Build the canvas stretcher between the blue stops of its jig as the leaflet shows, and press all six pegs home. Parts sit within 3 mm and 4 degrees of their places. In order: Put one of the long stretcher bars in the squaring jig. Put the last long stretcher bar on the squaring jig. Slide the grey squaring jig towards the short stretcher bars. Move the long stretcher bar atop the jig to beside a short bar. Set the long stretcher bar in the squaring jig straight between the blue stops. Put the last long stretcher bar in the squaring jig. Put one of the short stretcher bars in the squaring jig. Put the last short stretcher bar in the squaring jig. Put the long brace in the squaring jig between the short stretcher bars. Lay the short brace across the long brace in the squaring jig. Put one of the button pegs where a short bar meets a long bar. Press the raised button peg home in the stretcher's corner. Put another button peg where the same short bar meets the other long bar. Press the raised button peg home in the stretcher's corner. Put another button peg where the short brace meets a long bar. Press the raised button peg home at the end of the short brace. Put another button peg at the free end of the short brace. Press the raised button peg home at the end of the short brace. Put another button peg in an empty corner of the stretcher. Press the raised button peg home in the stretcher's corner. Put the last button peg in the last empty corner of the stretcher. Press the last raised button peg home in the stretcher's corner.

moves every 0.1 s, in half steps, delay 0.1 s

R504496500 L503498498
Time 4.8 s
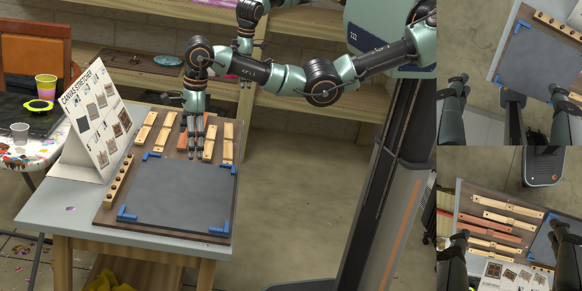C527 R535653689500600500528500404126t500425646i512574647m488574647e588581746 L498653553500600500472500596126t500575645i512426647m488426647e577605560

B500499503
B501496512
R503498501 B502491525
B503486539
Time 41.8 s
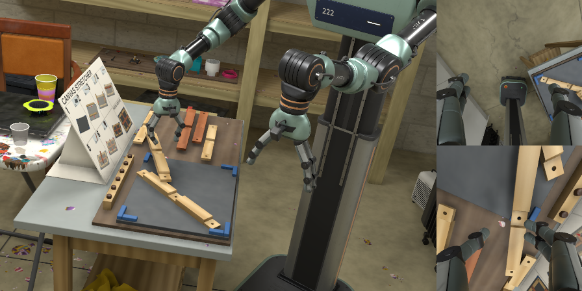C527 R474699645500600495405499468053t500461646i512532647m488531647e521606701 L550638499500600500417500556126t500575645i512426647m488426647e606590555

R493508507t500513497i500488497m500488497
R503510501t500503500i500498500m500498500
R503508501t500513498i500493499m500493499
Rt500498501i500506501m500506501
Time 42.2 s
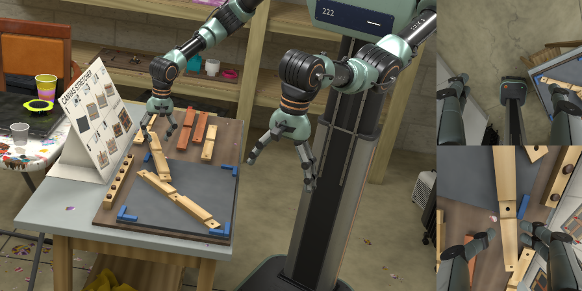C527 R471701646499600496403498475037t500470645i512525646m488525646e521607700 L550638499500600500417500556126t500575645i512426647m488426647e606590555

Rt500498501m500505501
Ri500506501
hold
Rt500499500
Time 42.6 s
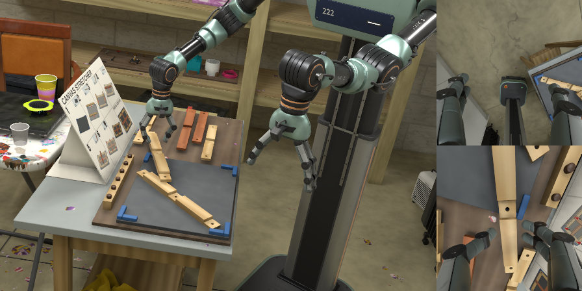C527 R471701646499600496403498475043t500469646i512530647m488529647e521607700 L550638499500600500417500556126t500575645i512426647m488426647e606590555

hold
R506496501
hold
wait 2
R503514501
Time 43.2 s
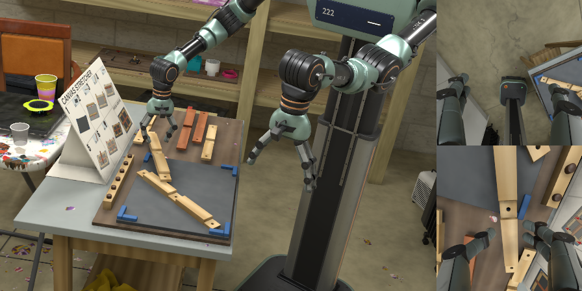C527 R471701646499600496403498475043t500469646i512530647m488529647e522607700 L550638499500600500417500556126t500575645i512426647m488426647e606590555

R503528501
R504534500
R503530501t500504500i500496500m500496500
R503522501t500512500i500488500m500488500
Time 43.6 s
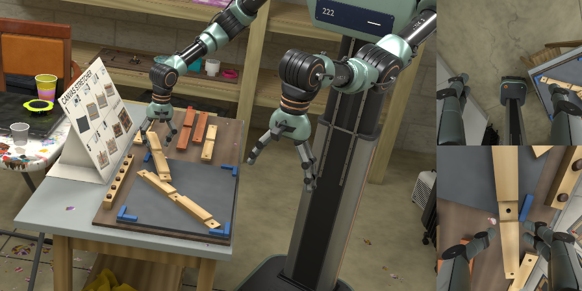C527 R471707646499600496403498475043t500469646i512530647m488529647e524611696 L550638499500600500417500556126t500575645i512426647m488426647e606590555

R501512502t500512500i500488500m500488500
Rt500503499i500498499m500497499
R504500502t500513494i500491496m500491496
Rt500525488i500482492m500482492
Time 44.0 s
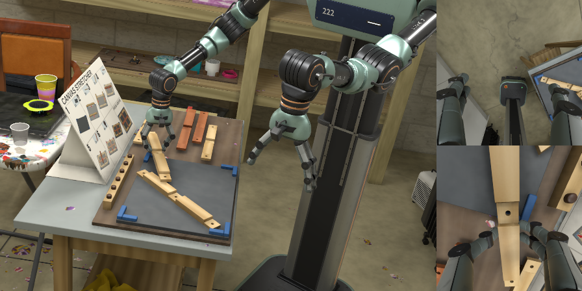C527 R471709646499600496403498475031t500475646i512523647m488523647e524611695 L550638499500600500417500556126t500575645i512426647m488426647e606590555

Rt500531485i500477491m500477491
R503490501t500529486
R503480501t500530486i500476491m500476491
R503468501
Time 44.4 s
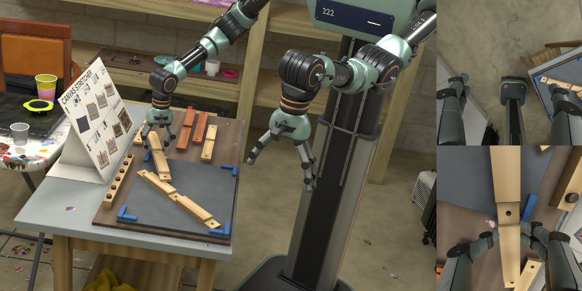C527 R471709647499600496403498475027t500478644i512523646m488522646e524611696 L550638499500600500417500556126t500575645i512426647m488426647e606590555

R502460499
R502470499
R503486501
hold
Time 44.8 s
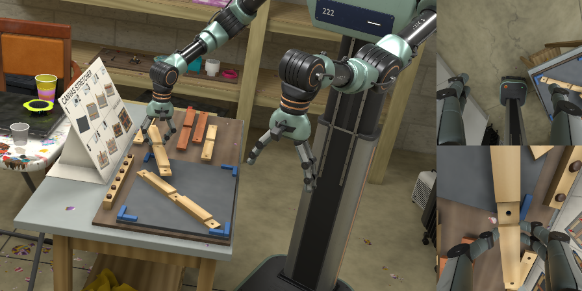C527 R471703647499600496403498475027t500478644i512523646m488522646e522608699 L550638499500600500417500556126t500575645i512426647m488426647e606590555

hold
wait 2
R500496500
hold
hold
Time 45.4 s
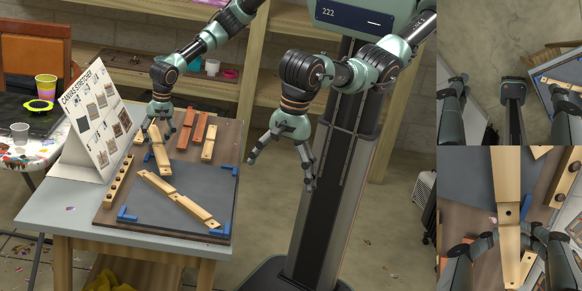C527 R471703646499600496403498475027t500478644i512523646m488522646e522608699 L550638499500600500417500556126t500575645i512426647m488426647e606590555

hold
R503496524501504502500
R507498552501508502500
R510498583500512500500
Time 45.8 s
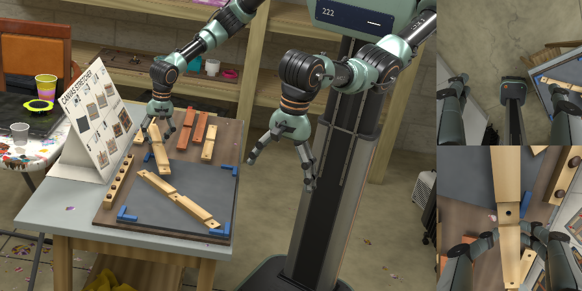C527 R471703651498600497403498477027t500478644i512523646m488522646e522606702 L550638498500600500417500556126t500575645i512426647m488426647e606590555

R511498604500516500500
R511496616500518500500
R511496616500520500500
R511496618500520500500
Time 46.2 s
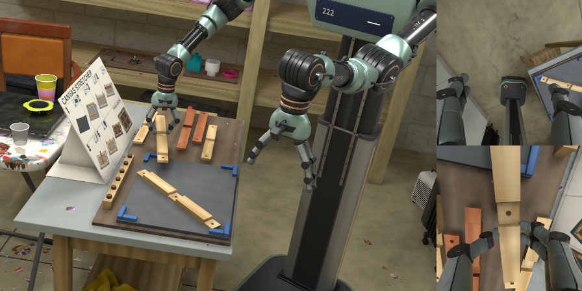C527 R473703674498600497401498490027t500478644i512523646m488522646e519592715 L550638499500600500417500556126t500575645i512426647m488426647e606590555

R510498621503520501500
R511508618503518501500
R509520608500516500500
R508536580500512500500
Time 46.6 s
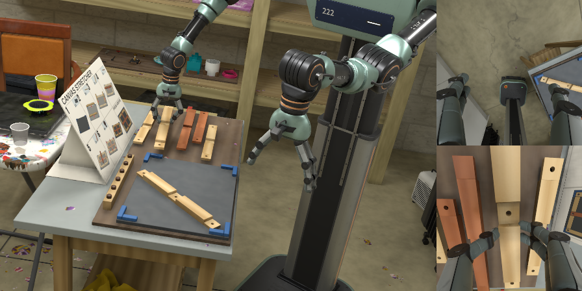C527 R475705698498600498400498503027t500478644i512523646m488522646e519583721 L550638499500600500417500556126t500575645i512426647m488426647e606590555

R506544543501508502500
R504540514
R504526502
R503516498
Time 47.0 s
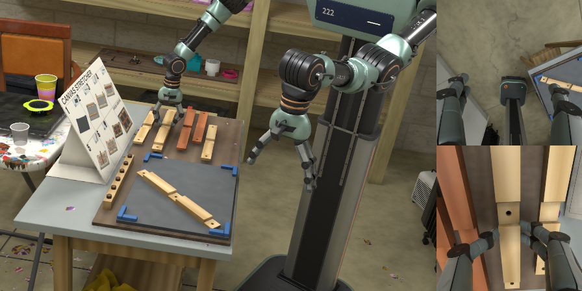C527 R475713703497600499400497506027t500478644i512523646m488522646e524592718 L550638499500600500417500556126t500575645i512426647m488426647e606590555

R503510501
R503506501
R501504502500500500500
hold
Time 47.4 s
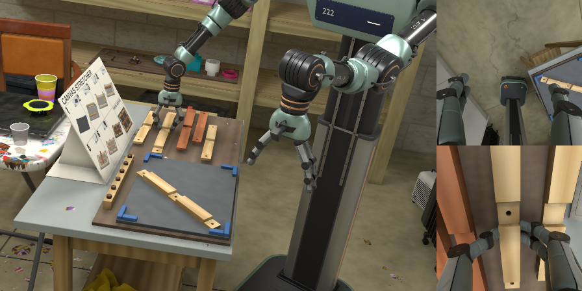C527 R475715703497600499400497506027t500478644i512522646m488522646e525594717 L550638499500600500417500556126t500575645i512426647m488426647e606590555

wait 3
Rt500515494i500487496m500487496
Rt500501500i500499500m500499500
Rt500499500i500501500m500501500
R503500501t500498500i500503500m500503500
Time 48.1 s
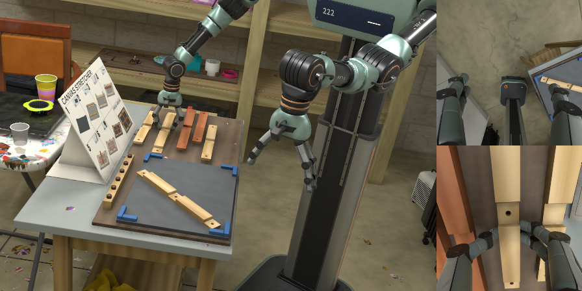C527 R475715703497600499400497506031t500476645i512524646m488523646e524594717 L550638499500600500417500556126t500575645i512426647m488426647e606590555

Rt500497500i500504500m500504500
Rt500496500i500505500m500505500
Rt500494500
Rt500494501
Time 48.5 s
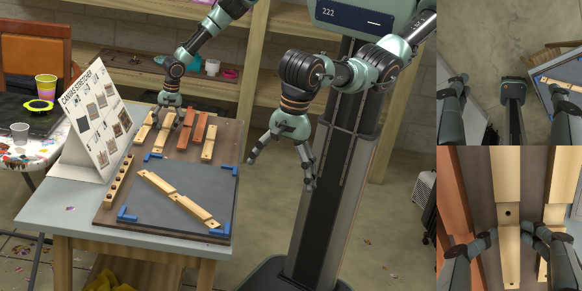C527 R475716703497600499400497506039t500472645i512528646m488528646e525595717 L550638499500600500417500556126t500575645i512426647m488426647e606590555

Rt500494501m500502500
hold
Rt500496501
hold
R503492501
R503484501
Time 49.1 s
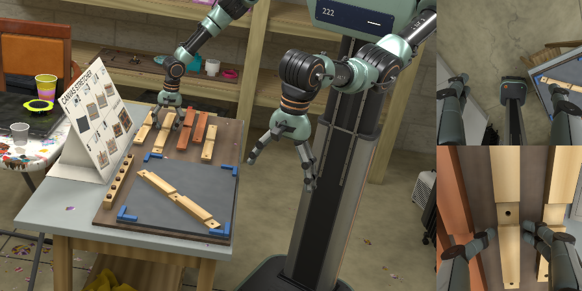C527 R475715703497600499400497506045t500467646i512529646m488530646e524594717 L550638499500600500417500556126t500575645i512426647m488426647e606590555

R501470502t500501500
R500454500t500502500
R505448485500496500500
R508448457500492500500t500502500
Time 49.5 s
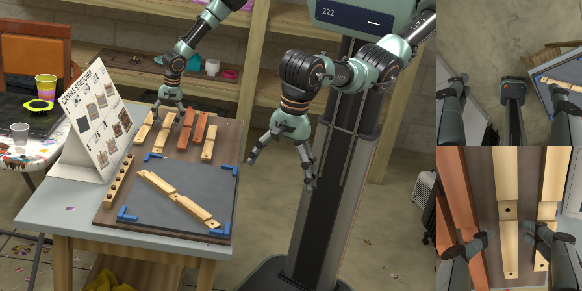C527 R475708703497600499400497505045t500468646i512529646m488530646e521585721 L550638499500600500417500556126t500575645i512426647m488426647e606590555

R513460423499486498500
R516478398499480498500
R516490379500476500500
R515494374502474499500
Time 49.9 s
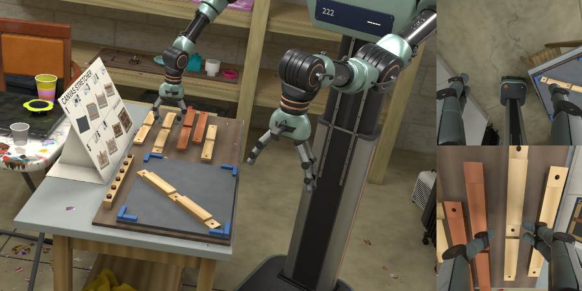C527 R478703683498600499400498492044t500469646i512529646m488530646e519585720 L550638498500600500417500556126t500575645i512426647m488426647e606590555

R515496374502474499500
R517496376500474500500
R518498378500474500500
R516498379500476500500
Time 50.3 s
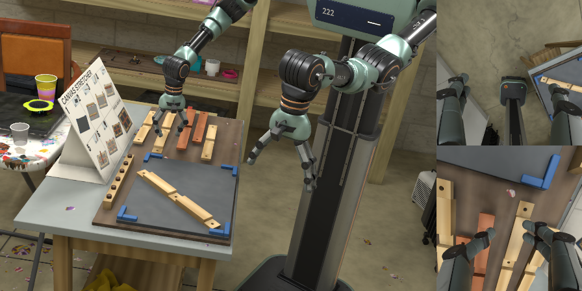C527 R480702657499600499404498474044t500469646i512529646m488530646e524601710 L550638499500600500417500556126t500575645i512426647m488426647e606590555

R517498376500476500500
R518496378500474500500
R517496381500474500500
R517496376500474500500
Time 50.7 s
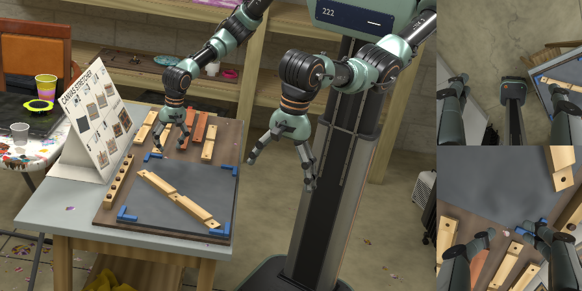C527 R483702632499600499410499457044t500469646i512529646m488530646e531616691 L550638498500600500417500556126t500575645i512426647m488426647e606590555

R515498377502476499500
R515496374502476499500
R517496376500476500500
R519496380500474500500
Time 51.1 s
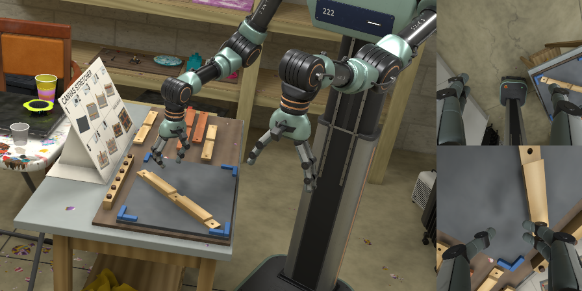C527 R486702606500600499419500441044t500469646i512529646m488530646e535623666 L550638498500600500417500556126t500575645i512426647m488426647e606590555

R517498392501478502500
R514498413501482502500
R510500441498488501500
R506506475
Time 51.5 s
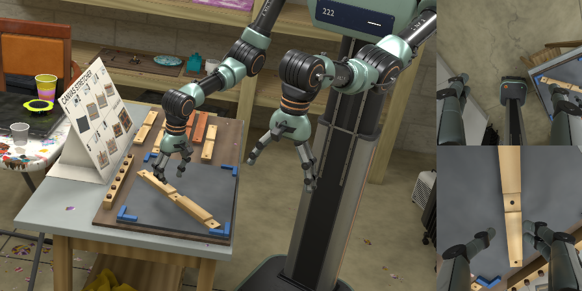C527 R488702587500600500428500431044t500469646i512529646m488530646e536622647 L550638498500600500417500556126t500575645i512426647m488426647e606591555

R502510496
R501510502500500500500
hold
R501502502
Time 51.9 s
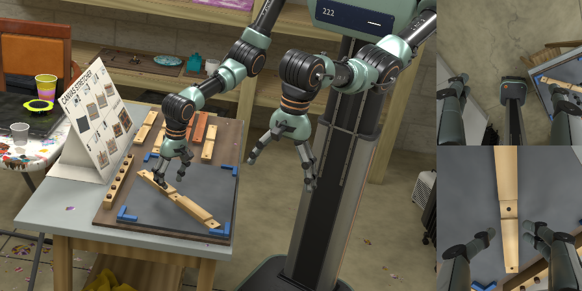C527 R488704586500600500428500431044t500469646i512529646m488530646e536622646 L550638499500600500417500556126t500575645i512426647m488426647e606591555

R501498502
hold
hold
hold
hold
